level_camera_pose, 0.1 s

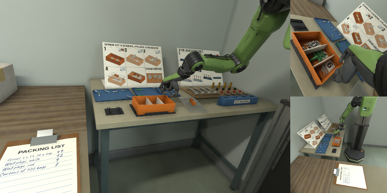R 151 296 765, 5 100 1, -72 3 70, 14, tips 18 26 107, 17 67 108, 6 44 67, -11 42 59. Base. Camera 1156, 4 37 93, 99 -11 0
R538574441505600501428503570014t500500500i500500500m500500500r500500500 B500500500

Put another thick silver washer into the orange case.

R540573448501600510414496550014i500501500m500500506r501499505
